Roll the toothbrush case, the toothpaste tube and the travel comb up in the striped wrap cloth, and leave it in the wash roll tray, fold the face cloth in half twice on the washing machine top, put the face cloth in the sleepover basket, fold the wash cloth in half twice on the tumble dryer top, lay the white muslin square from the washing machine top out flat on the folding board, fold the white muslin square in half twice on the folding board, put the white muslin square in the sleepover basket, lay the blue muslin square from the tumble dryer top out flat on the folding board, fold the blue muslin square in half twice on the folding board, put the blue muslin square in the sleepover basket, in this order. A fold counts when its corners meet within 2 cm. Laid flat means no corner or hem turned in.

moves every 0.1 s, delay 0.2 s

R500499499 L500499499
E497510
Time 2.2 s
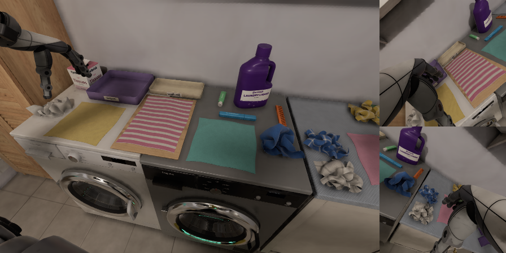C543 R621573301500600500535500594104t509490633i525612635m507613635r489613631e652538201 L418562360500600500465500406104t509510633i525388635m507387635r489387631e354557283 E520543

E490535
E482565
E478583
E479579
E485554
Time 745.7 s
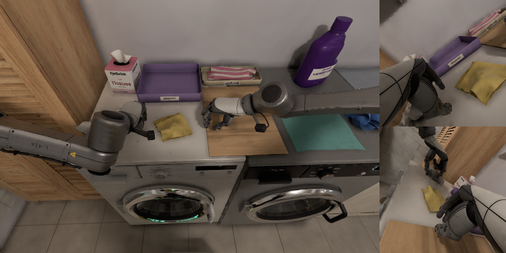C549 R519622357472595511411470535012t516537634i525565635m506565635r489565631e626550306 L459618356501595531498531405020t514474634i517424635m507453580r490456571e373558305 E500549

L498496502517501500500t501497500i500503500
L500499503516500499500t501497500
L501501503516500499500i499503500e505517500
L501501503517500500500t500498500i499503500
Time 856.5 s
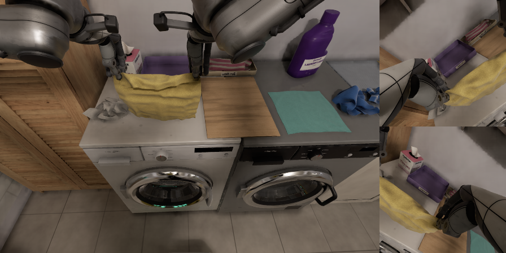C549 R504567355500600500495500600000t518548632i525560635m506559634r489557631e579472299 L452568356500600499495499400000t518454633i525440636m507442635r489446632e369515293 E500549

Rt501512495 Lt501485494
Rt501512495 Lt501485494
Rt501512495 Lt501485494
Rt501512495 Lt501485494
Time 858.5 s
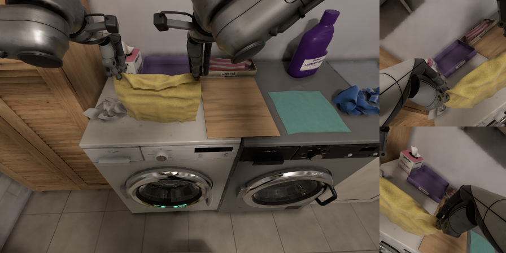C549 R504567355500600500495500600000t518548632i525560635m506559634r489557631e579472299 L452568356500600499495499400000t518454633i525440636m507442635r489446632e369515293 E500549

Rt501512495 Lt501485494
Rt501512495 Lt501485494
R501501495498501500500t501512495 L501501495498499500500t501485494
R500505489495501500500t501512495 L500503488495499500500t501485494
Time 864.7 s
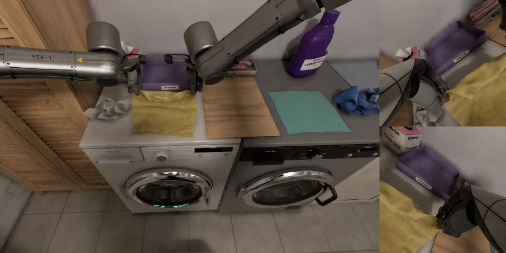C549 R503604385500600490500510600000t518548632i525560635m506559634r489557631e566500323 L452604384500599490500490401000t518454633i525440635m506442634r489446632e380535311 E500549

R501504511t501512495 L501505509500500500500t501485493
R501505511t501512495 L501504509t501485493
R501505511t501512495 L501504510t501485493
R501505511t501512495 L501505509t501484494
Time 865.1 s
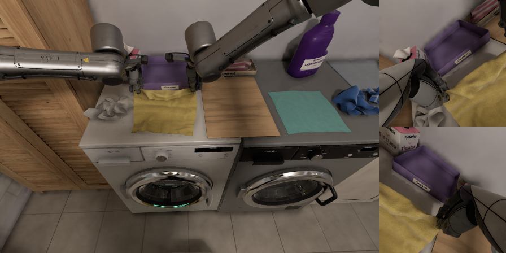C549 R503606390500600490500510600000t518548632i525560635m506559634r489557631e565504325 L452606388500599490500490401000t518454633i525440636m506442634r489446632e382537313 E500549

R501506510t501512495e492511505 L501506508t501484494
R501507509t501512495e491511505 L501507508t501484494
R501508508t501512495 L501507508t501484493
R501509508t501512495 L501507507t501485493
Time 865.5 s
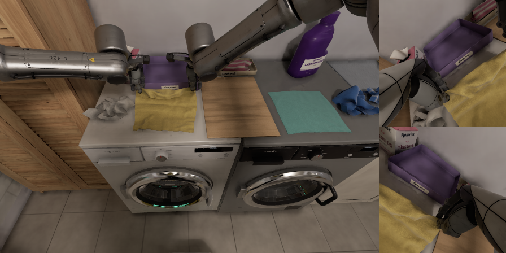C549 R503609395500600490500510600000t518548632i525560635m506559634r489557631e563507326 L452609392500599490500490401000t518454633i525440636m506442634r489446632e384539314 E500549

R501508508t501512495 L501507507t501485493
R501505505t501512495 L501505504t501485493
Rt501512495 Lt501484494
Rt501512495 Lt501484494
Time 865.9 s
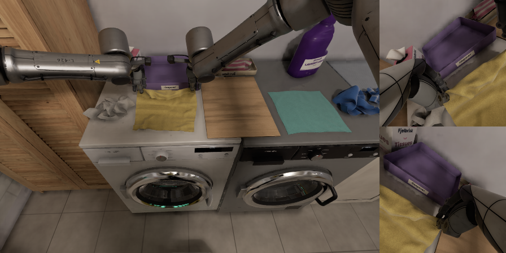C549 R503613399500600490500510600000t518548632i525560635m506559634r489557631e561511328 L452612396500599490500490401000t518454633i525440636m506442634r489446632e386542316 E500549

Rt501512495 Lt501484494
Rt501512495 Lt501484494
Rt501512495 Lt501484493
R501500499t501512495 Lt501485493
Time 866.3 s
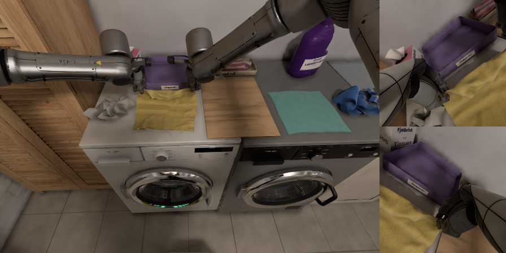C549 R503613400500600491500509600000t518548632i525560635m506559634r489557631e561512328 L452613397500600490500490400000t518454633i525440636m506442634r489446632e386542316 E500549

Rt501512495 Lt501485493
R501498497t501512495 L500498498t501485493
R501496493t501512495 L500497494t501484494
R500495489t501512495 L500495490t501484494
R500495486t501512495 L500495488t501484494
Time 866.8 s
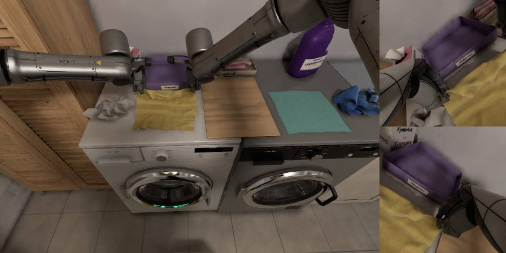C549 R503613400500600491500509600000t518548632i525560635m506559634r489557631e561512328 L452613396500600490500490400000t518454633i525440636m506442634r489446632e386542316 E500549

R500495486t501512495 L500495488t501484493e498494498
R501496487499500500500t501512495 L499496488t501485493e498495498
R501497487t501512495 L499496488t501485493
R500498487t501512495 L500499488t501484493
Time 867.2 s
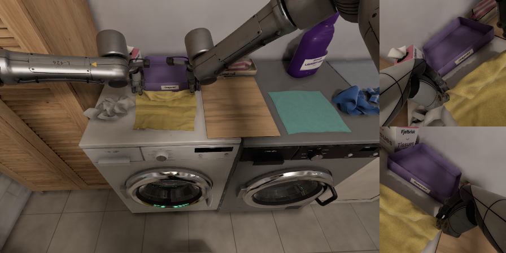C549 R503611395500600491500509600000t518548632i525560635m506559634r489557631e563509327 L451611392500600490500490400000t518454633i525440636m506442634r489446632e384540314 E500549

R500500486t501512495e498497499 L500501488t501484494
R500501486t501512495 L500501488499500500500t501484494
R500501486t501512495 L500500488t501484494
R500501486t501512495 L501500487t501484493
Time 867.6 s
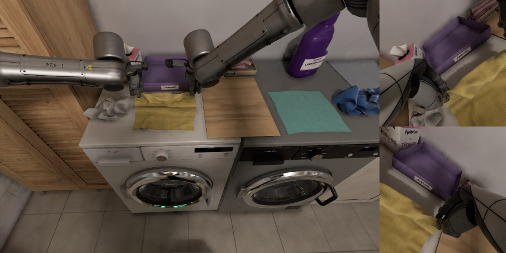C549 R502611390500600490500510600000t518548632i525560635m506559634r489557631e564507326 L451611388500600490500490400000t518454633i525440636m506442634r489446632e381540312 E500549

R501502487t501512495 L501501488t501485493
R501503487t501512495 L500503489t501485493
R501505487t501512495 L500505489t501484493
R500505487t501512495 L500505489t501484494
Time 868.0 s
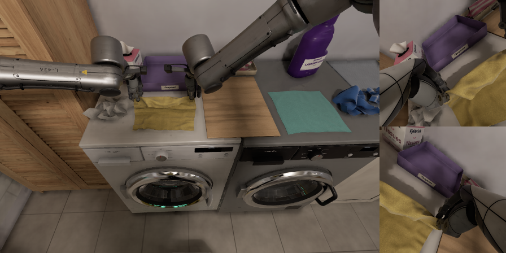C549 R502612385500600490500510600000t518548632i525560635m506559634r489557631e565506326 L451612383500599490500490401000t518454633i525440636m506442634r489446632e379540311 E500549

R500505488t501512495 L500505489t501484494
R500505488t501512495 L501505490t501484494
R501506488t501512495e499502501 L501505490t501484493
R501507488t501512495 L501506490t501485493
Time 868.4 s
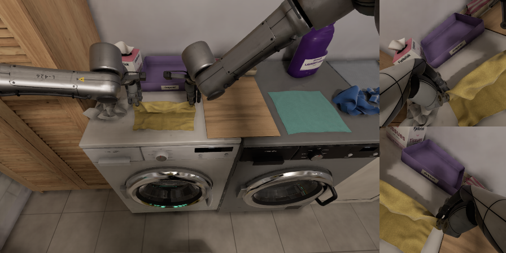C549 R502614380500600490500510600000t518548632i525560635m506559634r489557631e566507326 L450614379500599490500490401000t518454633i525440636m506442634r489446632e377541309 E500549

R500507489t501512495 L500507490t501485493
R500507489t501512495 L500507491t501484493
R501508490t501512495 L500507492t501484494
R501508490t501512495 L501508492t501484494
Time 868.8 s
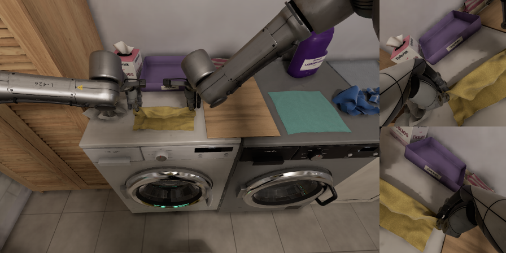C549 R502617376500600490500510600000t518548632i525560635m506559634r489557631e566508326 L450617375500599490500490401000t518454633i525440636m506442634r489446632e376543308 E500549

R501507491t501512495 L501507493t501484494
Rt501512495 L501504495t501484493
Rt501512495 Lt501485493
R501499499t501512495 Lt501485493
